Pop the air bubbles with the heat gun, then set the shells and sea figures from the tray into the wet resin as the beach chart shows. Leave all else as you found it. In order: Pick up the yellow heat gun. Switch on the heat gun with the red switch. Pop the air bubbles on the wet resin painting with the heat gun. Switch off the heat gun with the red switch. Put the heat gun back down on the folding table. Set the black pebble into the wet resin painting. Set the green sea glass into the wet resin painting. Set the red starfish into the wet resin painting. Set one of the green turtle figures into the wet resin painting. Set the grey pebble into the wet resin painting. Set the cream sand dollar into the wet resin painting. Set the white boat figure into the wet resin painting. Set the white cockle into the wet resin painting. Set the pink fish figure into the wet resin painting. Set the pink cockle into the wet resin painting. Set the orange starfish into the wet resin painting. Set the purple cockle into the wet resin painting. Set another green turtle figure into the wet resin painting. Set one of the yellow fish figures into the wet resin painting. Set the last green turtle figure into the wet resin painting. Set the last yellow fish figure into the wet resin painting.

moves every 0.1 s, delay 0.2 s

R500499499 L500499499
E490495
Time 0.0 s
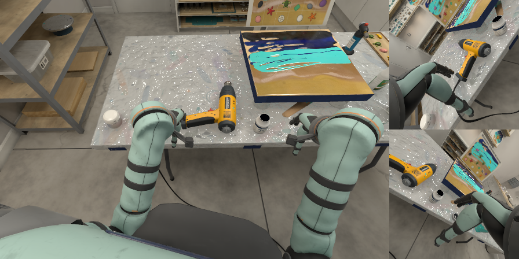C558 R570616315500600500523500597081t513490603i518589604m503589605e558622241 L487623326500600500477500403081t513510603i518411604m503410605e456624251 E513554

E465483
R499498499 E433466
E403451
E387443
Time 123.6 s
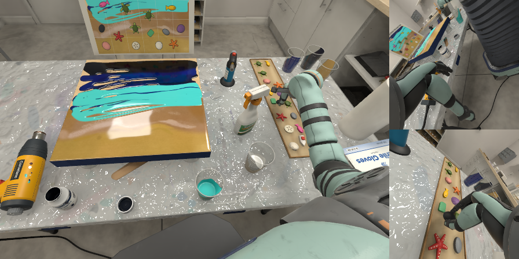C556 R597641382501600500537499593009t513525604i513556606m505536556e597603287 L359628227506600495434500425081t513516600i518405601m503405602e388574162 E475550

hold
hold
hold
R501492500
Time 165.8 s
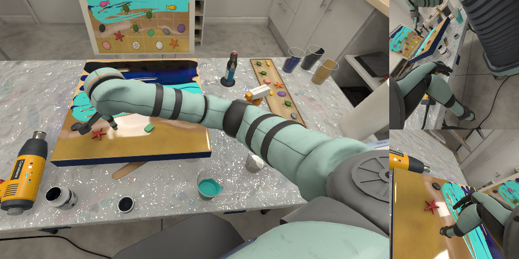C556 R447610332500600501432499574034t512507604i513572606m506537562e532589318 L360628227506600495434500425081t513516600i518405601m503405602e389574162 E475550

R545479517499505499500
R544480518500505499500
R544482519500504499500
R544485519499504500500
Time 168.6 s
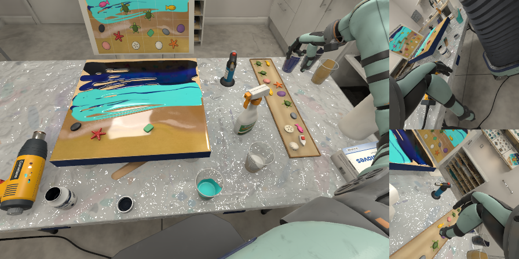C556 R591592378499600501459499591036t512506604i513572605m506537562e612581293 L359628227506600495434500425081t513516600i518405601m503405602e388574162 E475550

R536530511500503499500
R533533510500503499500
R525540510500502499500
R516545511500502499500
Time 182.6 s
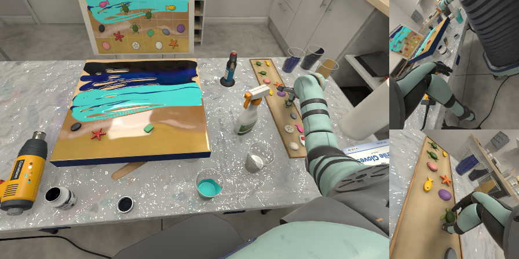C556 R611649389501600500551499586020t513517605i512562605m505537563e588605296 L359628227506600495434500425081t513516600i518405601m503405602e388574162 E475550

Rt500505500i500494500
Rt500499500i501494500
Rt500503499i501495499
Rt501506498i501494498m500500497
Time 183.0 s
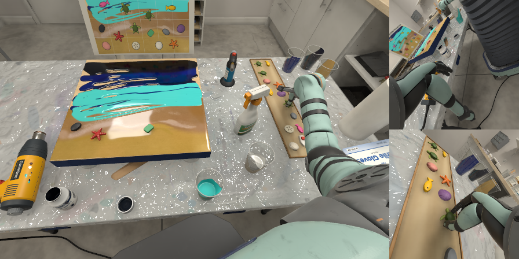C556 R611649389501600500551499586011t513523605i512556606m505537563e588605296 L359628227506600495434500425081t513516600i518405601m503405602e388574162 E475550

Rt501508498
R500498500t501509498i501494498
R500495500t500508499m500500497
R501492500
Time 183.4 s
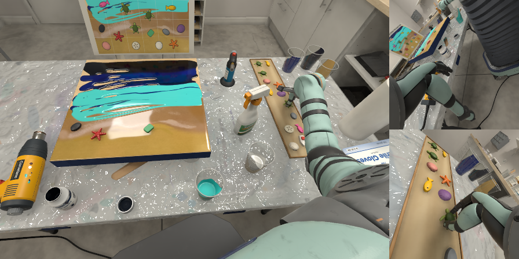C556 R611649389501600500551499586011t513523604i513555606m505537560e588604296 L359628227506600495434500425081t513516600i518405601m503405602e388574162 E475550

R501490499i500493499m500500497
R500483499
R500472500500499500500
R500461500500498500500
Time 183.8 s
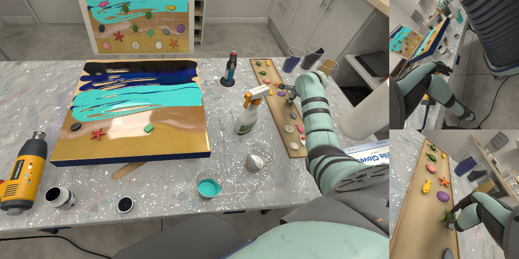C556 R611645389501600500551499586010t513524605i513556606m506537557e588604296 L359628227506600495434500425081t513516600i518405601m503405602e388574162 E475550

R500453500500498500500
R500449500500497500500
R498449500499497500500
R491452500499497501500
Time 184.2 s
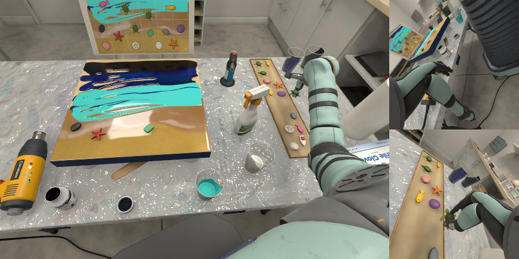C556 R611628389501600501549499587010t513524605i512555606m506537556e589601298 L359628227506600495434500425081t513516600i518405601m503405602e388574162 E475550

R481455500500497501500
R472460499500497500500
R465466498499497500500
R461470497499498500500
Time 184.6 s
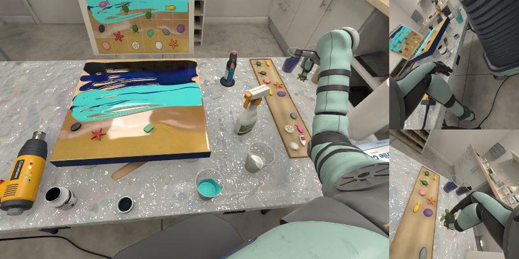C556 R606610389501600501545499589010t512524605i512555606m506537556e587598303 L359628227505600495434500425081t513516600i518405601m503405602e388574162 E475550

R459473497500498500500e477498514
R458478497500498500500
R456482497499498500500
R453486496499498501500
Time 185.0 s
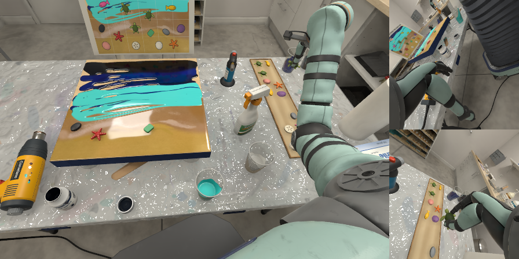C556 R588595388502600501541499591009t512524605i512555606m506537556e575598310 L359628227506600495434500425081t513516600i518405601m503405602e388574162 E475550

R451489496
R450492495500498500500
R451495495500498500500
R453497494e470501501
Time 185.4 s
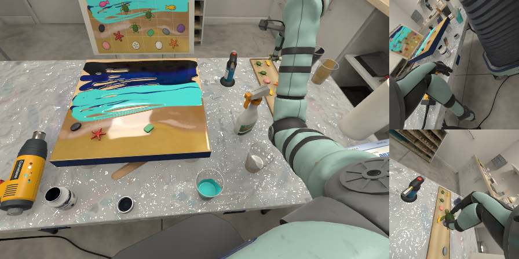C556 R566590387501600500539499592009t512524605i512555606m506537556e559598314 L359628227506600495434500425081t513516600i518405601m503405602e388574162 E475550

R454498493500498501500
R454499492
R453499492500498500500
R453500491499498500500
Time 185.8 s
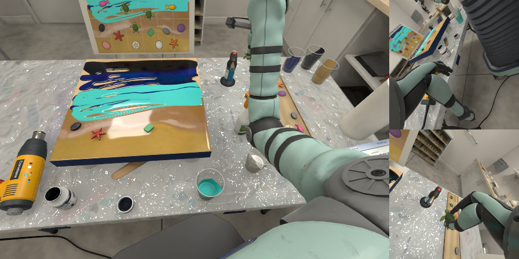C556 R545589384501600501537499593009t512524605i512555606m506537556e546599313 L359628227506600495434500425081t513516600i518405601m503405602e388574161 E475550

R454501490e475498494
R454504489500499501500
R454506487500498501500
R454506486
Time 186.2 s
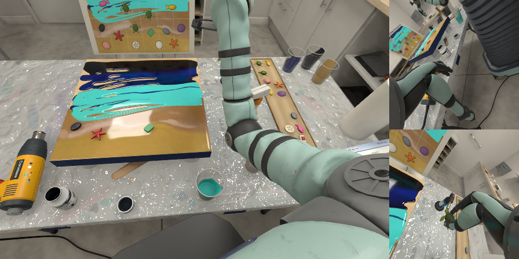C556 R526590381501600500535499594009t512524605i512555606m506537556e536598311 L359628227506600495434500425081t513516600i518405601m503405602e388574161 E475550

R455507485500498500500
R456508484e482500490
R456509483500499501500
R456510483500499501500e485498492
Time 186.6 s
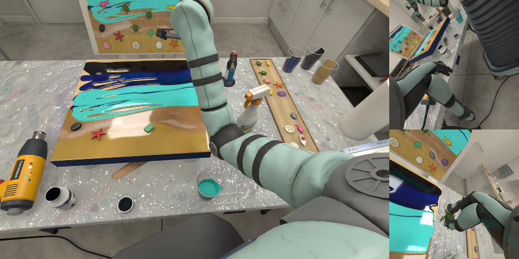C556 R502594374501600500532499595009t512524605i512555606m506537556e524599305 L359628227506600495434500425081t513516600i518405601m503405602e388574162 E475550

R456511484500498501500e492496498
R457512485e494494502
R457514486499498501500e493492504
R457516487e492489506
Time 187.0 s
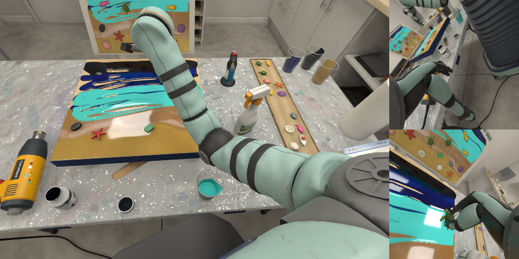C556 R485598368501600501531499595009t512524605i512555606m506537556e520598303 L360628227506600495434500425081t513516600i518405601m503405602e389574162 E475550

R458517486500499501500e491487506
R459517486500498501500e490484506
R458519487e487480507
R462518489e484478506
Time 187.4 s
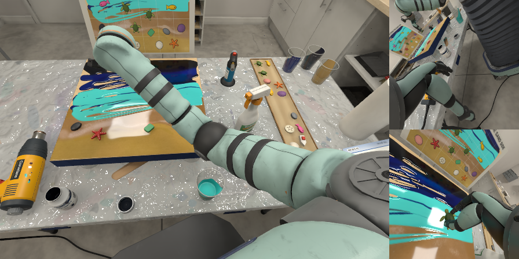C556 R462607361502600501529499596009t512524605i512555606m506537556e514592305 L360628227506600495434500425081t513516600i518405601m503405602e389574161 E475550

R468516491500499501500e484478505
R477514494e488480504
R487513497e494485504
R495509499t502506498i501493498
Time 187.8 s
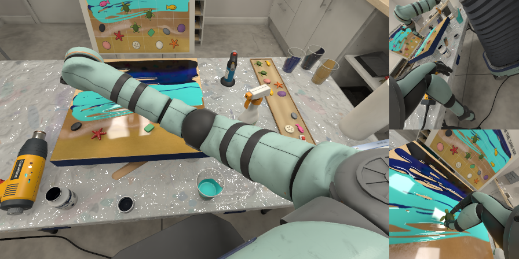C556 R447614357502600501528499596009t512524605i512555606m506537556e509584307 L360628227506600495434500425081t513516600i518405601m503405602e389574161 E475550

hold
hold
hold
hold
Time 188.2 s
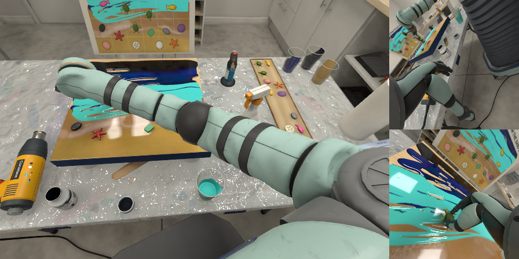C556 R443619357501600501528499596009t514524605i513554606m506537556e507581308 L360628227506600495434500425081t513516600i518405601m503405602e389574161 E475550

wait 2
R503498499
hold
Rt500506499
hold
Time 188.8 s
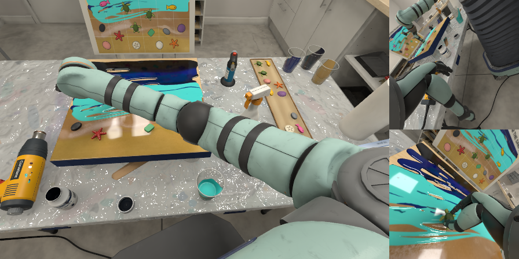C556 R443619357501600500527499596009t514524604i513554606m506537556e508581308 L360628227506600495434500425081t513516600i518405601m503405602e389574161 E475550

hold
R502499500
R502500501
R502501501
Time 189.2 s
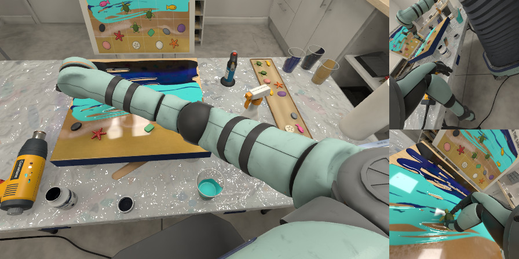C556 R443619357501600500527499596009t513523605i513554606m506537556e508581308 L360628227506600495434500425081t513516600i518405601m503405602e389574161 E475550

R503502501
R503502501
R502501500
hold
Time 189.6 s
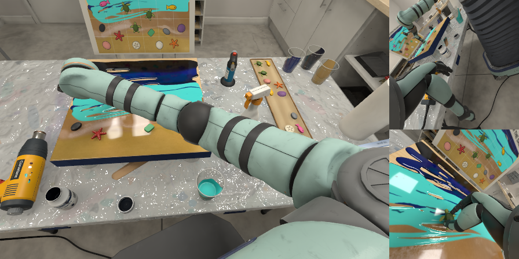C556 R444620357501600500527499596009t513523605i513554606m506537556e508581308 L360628227506600495434500425081t513516600i518405601m503405602e389574161 E475550

hold
hold
Rt500503499i501497499
Rt500501500i500499500
Rt500499500i500501500
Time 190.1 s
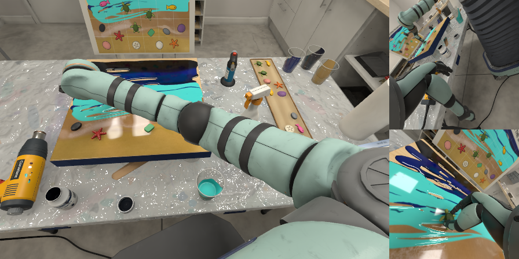C556 R444621358501600500527499596010t513523605i513554605m506537556e508581308 L360628227506600495434500425081t513516600i518405601m503405602e389574161 E475550

Rt500498500i500502500
Rt500498500i500502500
Rt500497500i500503500
Rt500495500i500506500m500500502
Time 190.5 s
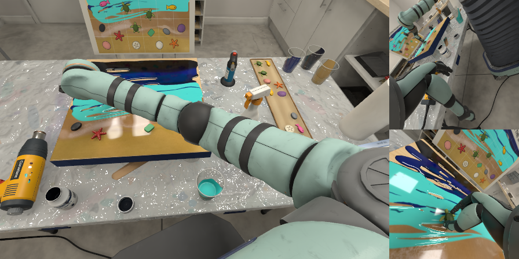C556 R444621358501600500527499596012t513521605i513556606m506537556e508581308 L360628227506600495434500425081t513516600i518405601m503405602e389574161 E475550

Rt500496500m500500504
Rm500500505
Ri500501500
Rm500500502
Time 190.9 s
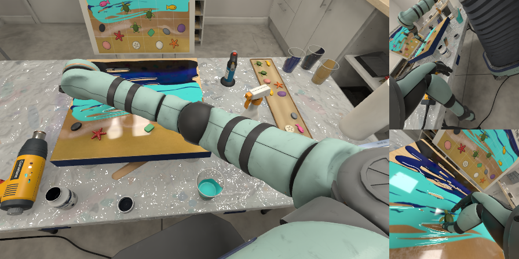C556 R444621358501600500527499596019t513517605i513562606m506536560e508581308 L360628227506600495434500425081t513516600i518405601m503405602e389574161 E475550

hold
Rm500500501
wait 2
R503492500t500496500i500504500
R506485501t500495500i500505500
R515481503499499500500
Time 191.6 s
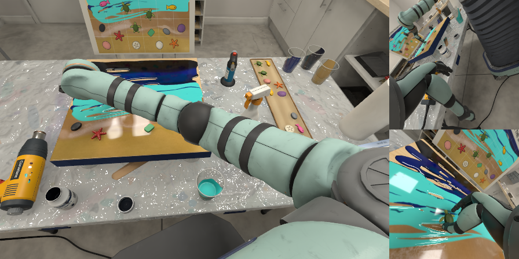C556 R444620358501600500527499596020t513517605i513562606m506536562e508581308 L360628227506600495434500425081t513516600i518405601m503405602e389574161 E475550

R526478506499498500500e521509511
R536476509500498500500
R542475510500497500500
R545477511500497500500
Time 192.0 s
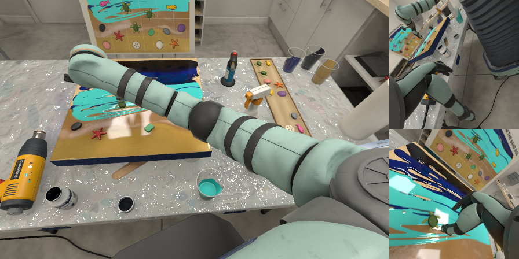C556 R454610360501600500525500597027t513512605i513567606m506536562e517585312 L360628227506600495434500425081t513516600i518405601m503405602e389574161 E475550

R547479513500497500500e530509508
R547481513499497499500
R548482513499497499500
R549485515500498499500e531504508
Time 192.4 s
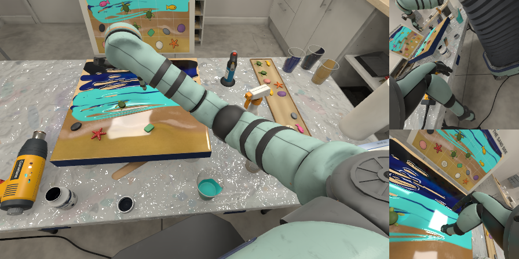C556 R471602365500600500520500598027t513512605i513567606m506536562e527591315 L360628227506600495434500425081t513516600i518405601m503405602e389574161 E475550

R548486516500498499500
R548487516
R547487515500498500500e532497507
R547488515
